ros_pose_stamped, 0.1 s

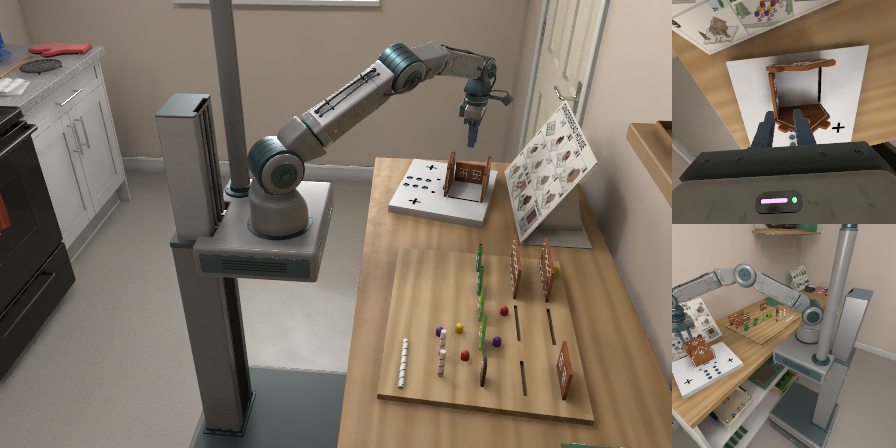R 565 446 180, 0 0 -100, -25 -97 0, 26. Base. Camera 359 -1272 984, -10 83 -55, 99 11 -1
pose: {position: {x: 0.5648, y: 0.4456, z: 0.1799}, orientation: {x: 0.992, y: -0.126, z: 0.001, w: 0.001}}
gripper: {position: 0.0261}
base: {forward: 0.0000, left: 0.0000, turn_left: 0.000}

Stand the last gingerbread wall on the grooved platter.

pose: {position: {x: 0.5573, y: 0.3996, z: 0.1884}, orientation: {x: 0.989, y: -0.147, z: 0.001, w: 0.001}}
